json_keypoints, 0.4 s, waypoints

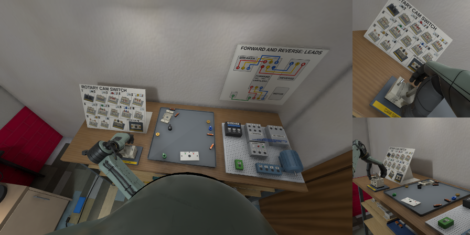R 395 385 75, 0 0 -100, 100 8 0, 72, tips 20 11 149, 27 102 150, 5 102 150, -16 102 146. Base. Camera 103 16 833, 60 13 -79, 21 -98 0
{"arm": {"points": [395.3, 384.7, 194.9, 349.4, 381.1, 74.8, 441.4, 388.7, 74.9], "thumb": [19.5, 10.7, 148.6], "index": [27.3, 101.9, 150.0], "middle": [5.1, 102.3, 149.7], "ring": [-16.1, 102.0, 145.8]}, "base": [0.0, 0.0, 0.000]}

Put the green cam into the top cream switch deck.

{"arm": {"points": [398.5, 348.3, 216.9, 351.5, 346.8, 97.2, 443.9, 350.1, 96.6], "thumb": [19.6, 10.4, 148.6], "index": [27.2, 102.6, 150.0], "middle": [5.1, 102.1, 149.7], "ring": [-16.0, 102.3, 145.8]}}
